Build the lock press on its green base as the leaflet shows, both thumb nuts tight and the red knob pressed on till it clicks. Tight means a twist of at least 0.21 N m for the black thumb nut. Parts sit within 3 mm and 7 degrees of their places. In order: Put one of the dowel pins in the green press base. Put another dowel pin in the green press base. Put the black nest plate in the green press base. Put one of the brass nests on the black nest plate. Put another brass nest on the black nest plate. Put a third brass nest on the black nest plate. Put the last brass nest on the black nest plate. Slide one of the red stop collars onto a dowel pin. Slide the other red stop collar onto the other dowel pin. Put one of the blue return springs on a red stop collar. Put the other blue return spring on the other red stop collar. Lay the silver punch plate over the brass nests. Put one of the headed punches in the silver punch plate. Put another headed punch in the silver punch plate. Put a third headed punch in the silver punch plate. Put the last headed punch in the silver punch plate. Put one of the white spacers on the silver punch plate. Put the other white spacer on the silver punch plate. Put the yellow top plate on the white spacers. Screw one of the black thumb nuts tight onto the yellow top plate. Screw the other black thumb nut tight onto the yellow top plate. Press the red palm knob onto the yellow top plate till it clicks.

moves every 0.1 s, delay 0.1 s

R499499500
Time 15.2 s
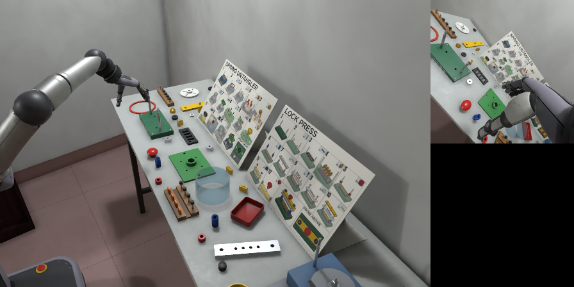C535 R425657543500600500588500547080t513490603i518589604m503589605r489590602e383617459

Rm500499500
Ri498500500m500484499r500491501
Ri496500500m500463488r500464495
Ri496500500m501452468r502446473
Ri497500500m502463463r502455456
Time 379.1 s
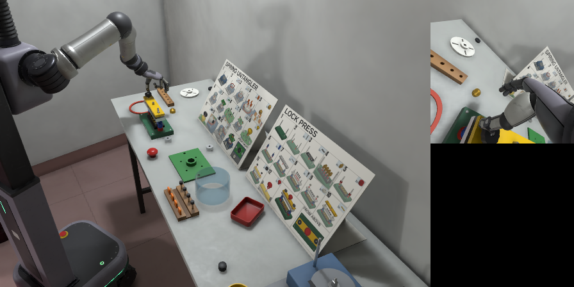C535 R435690628504600499599496516059t520503605i520575605m506576605r492534555e418598568

R505499485t496504500
R500499484t495502500
R493500485t493499500
R488500487t492497500
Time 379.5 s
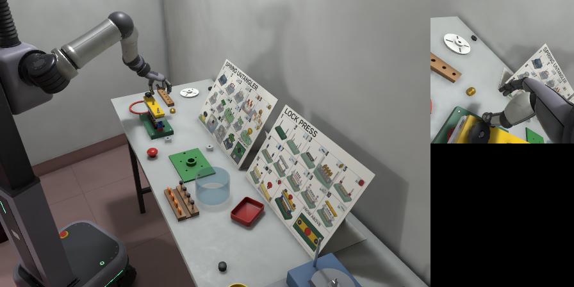C535 R436690624504600500599496516052t517511605i520575605m506576605r492534555e419597565

R483500492t492494500
R481500497t493490500
R481500505t496488499
R484500512t500487499
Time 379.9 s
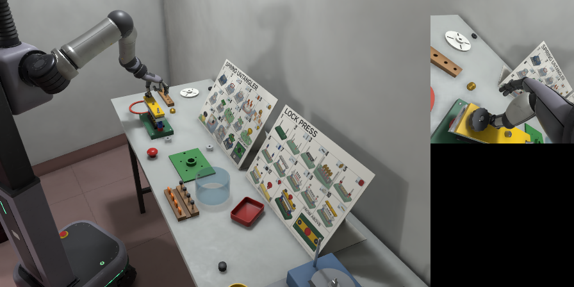C535 R432690622504600499599496516054t507509605i520575605m506576605r492534555e418596565

R490500516t504488499
R496499518500500500500t507491500
R504499517t511496501
R510499514t512501501
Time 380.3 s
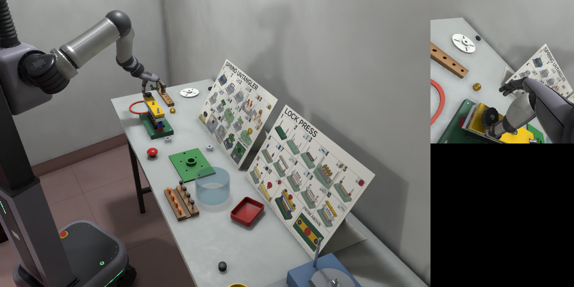C535 R429691627504600499599496516069t506494603i520575605m506576605r492534555e417597568

R515499509t511505501
R517500503t506508501
R516500495t502509501
R512499489t498508500
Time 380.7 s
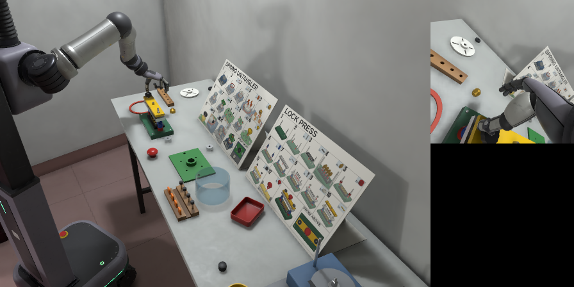C535 R434691629504600499599496516064t520499604i520575605m506576605r492534555e417599568

R505499485t496506500
R500499483
R493499484t493501500
R489500486t491498500
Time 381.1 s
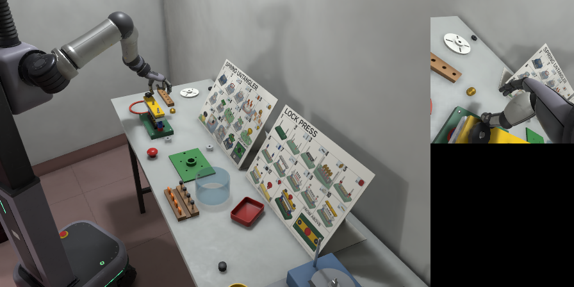C535 R436690625504600499599496515053t521510604i520575605m506576605r492534555e419597565

R488500490t489495500
Rt490491500
Rt493488500
Rt497488499
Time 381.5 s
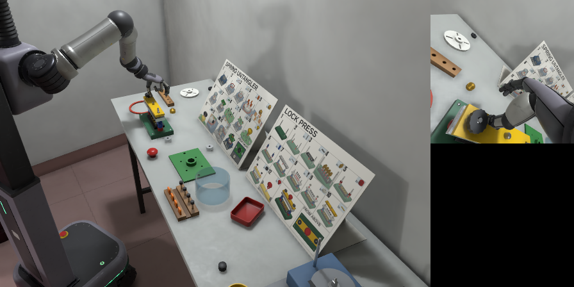C535 R434691622504600499599496516055t508508604i520575605m506576605r492534555e419596564

Rt500490499
Rt502494499
Rt503497500
Rt504499501
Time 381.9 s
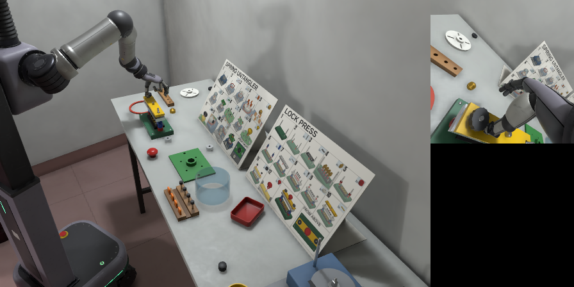C535 R433691622504600499599496516064t508498603i520575605m506576605r492534555e419596565

R494499502t505501501
R489499504t505502501
R486499508t506503501
R486500512
R491500516t508501500
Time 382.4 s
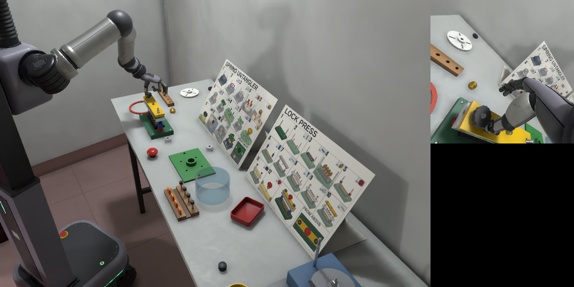C535 R431691623504600499599496516062t507501604i520575605m506576605r492534555e418596566

R497500519t510502500
R505499517t511505501
R512499514t509507501
R516500507t505509501
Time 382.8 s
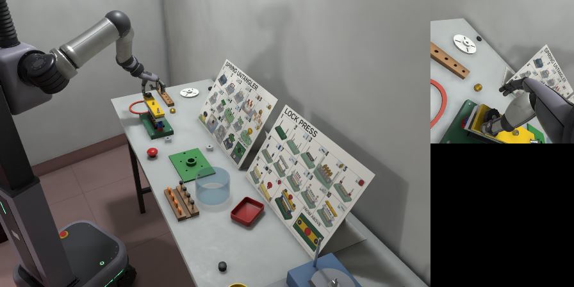C535 R430691628504600499599496516065t516497604i520575605m506576605r492534555e416598569

R517500500t501509500
R513500494t499505500
R510499489t496502500
R504499486t495498500
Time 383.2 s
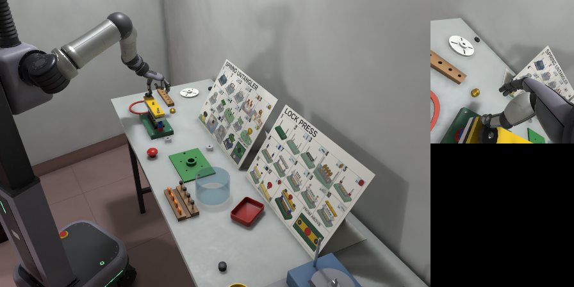C535 R435691628504600499599496516056t519506604i520575605m506576605r492534555e418598567

R500499484t493496500
R493499485t493495500
R488499487t492493499
R483500492t493491499
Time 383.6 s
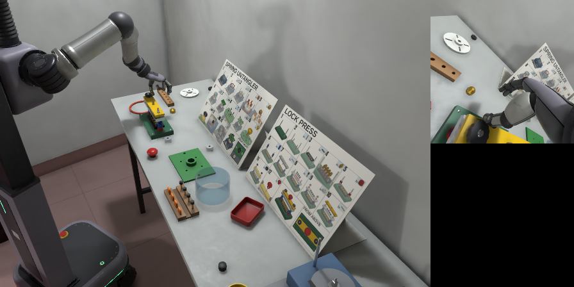C535 R436691624504600499599496516053t515510605i520575605m506576605r492534555e419596565

R480500498t495489499
R481500506t499488499
R484500512t502489499
R491499516t505492500
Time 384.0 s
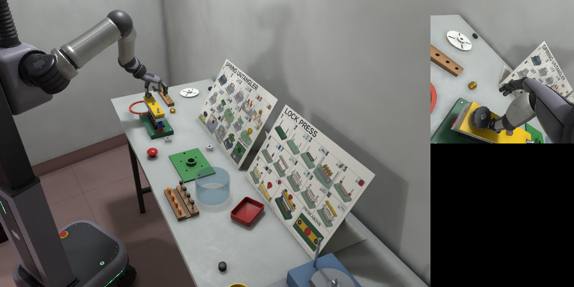C535 R431691623504600499599496516061t505502604i520575605m506576605r492534555e418596566

R497499517t508496500
R504499516t510501501
R510499513t510504501
R515499508t508507501
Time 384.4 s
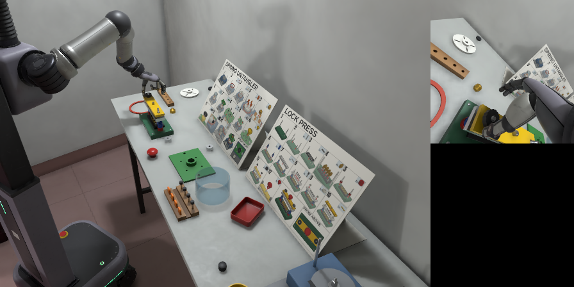C535 R430691628504600499599496516069t513494603i520575605m506576605r492534555e416598569

R517500502t504509501
R515500494t500509501
R512500489t497508500
R506499485t495507500
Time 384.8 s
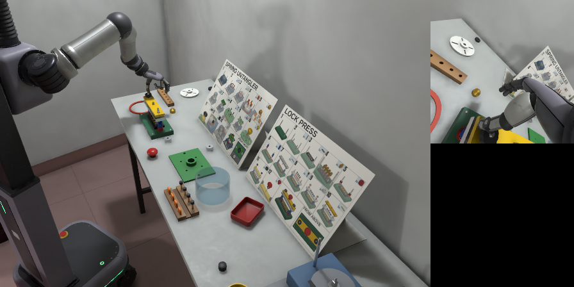C535 R435691629504600499599496516062t520500604i520575605m506576605r492534555e418598568

R501500483t493505500
R494500483t492502500
R488500486t490499500
R484500492t490495500
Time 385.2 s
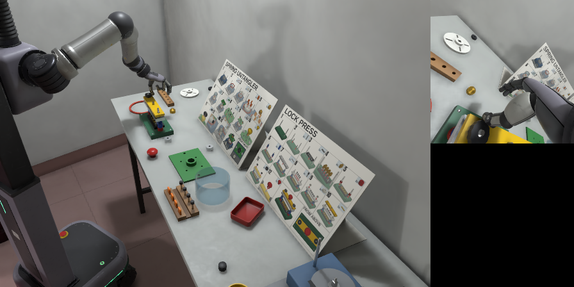C535 R435691623504600499599496515051t516512604i520575605m506576605r492534555e419596565

R481500498t492492500
R482500506t496489500
R484500511t500488500
R490500515t504488500
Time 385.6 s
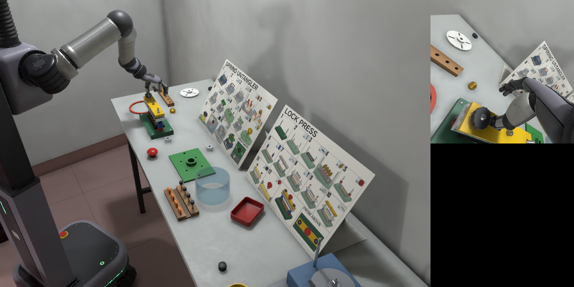C535 R431691623504600499599496516055t505508604i520575605m506576605r492534555e418596566

R495499517t507491500
R499499514t510496500
Rt512501501
R501499505t511505501
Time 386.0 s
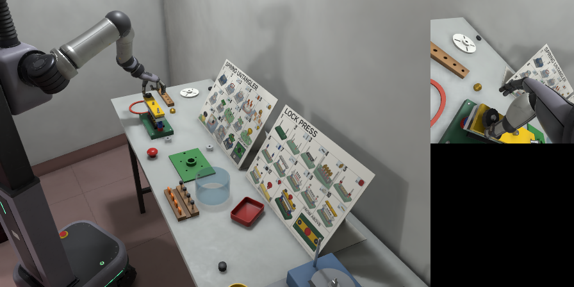C535 R429691627504600499599496516068t510495603i520575605m506576605r492534555e416598569

Rt508507501
Rt505507501
Rt502507501
R500499501t499507501
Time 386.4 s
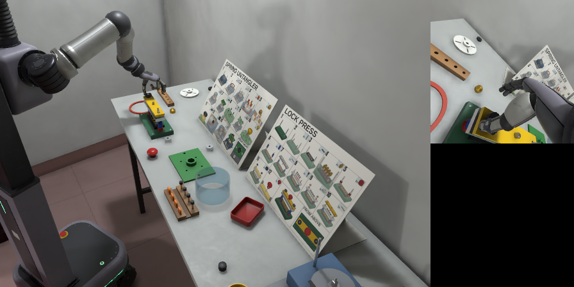C535 R430691628504600499599496516063t518499604i520575605m506576605r492534555e416598569

R502499502t497507500
R504499502t496506500
R506499503t495505500
R506499503t494504500
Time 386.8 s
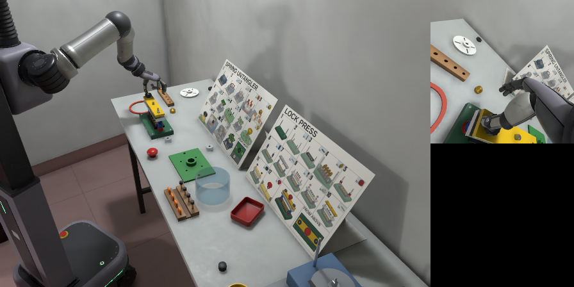C535 R431691629504600499599496516059t518504604i520575605m506576605r492534555e416598569

R507500502t494503500
R507500500t493503500
R508499498
R508499497t494503500
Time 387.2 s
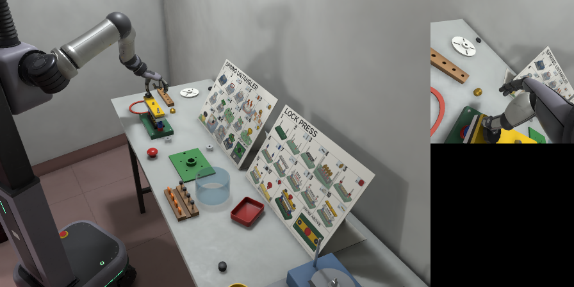C535 R432691630504600499599496516059t515504604i520575605m506576605r492534555e417599569

R508499496t493503500
R507499494t493502500
R505499492t492501499
R504500491
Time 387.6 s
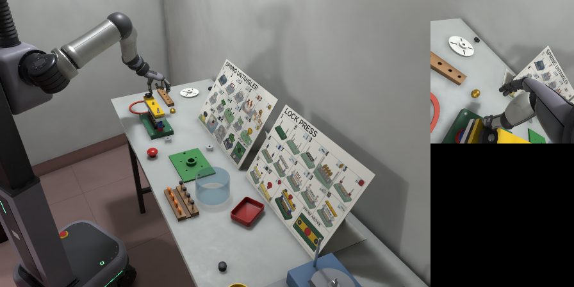C535 R435691629504600499599496515057t515506605i520575605m506576605r492534555e418599568

R503500490t491499499
R502500490t490498499
R499499491t495496499
R497499492t497495500
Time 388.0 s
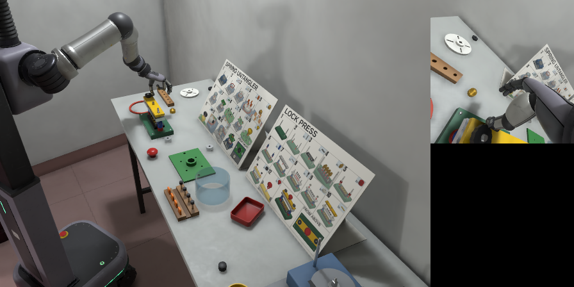C535 R436691626504600499599496516055t507507604i520575605m506576605r492534555e419598566

R497499492t500495500
R497499493t502495500
R495499494t504495500
R493499495t504495500
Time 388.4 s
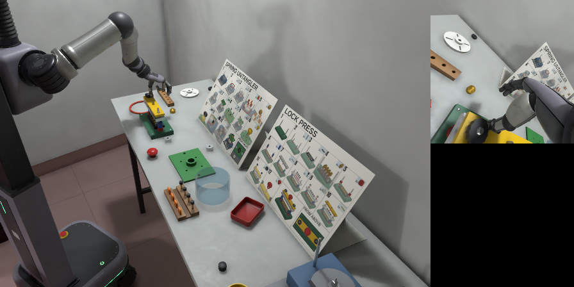C535 R436691624504600499599496516058t507505604i520575605m506576605r492534555e419597565

R492499495t504495500
R490499495t504494500
R489500497t504492500
R488500499t504490499
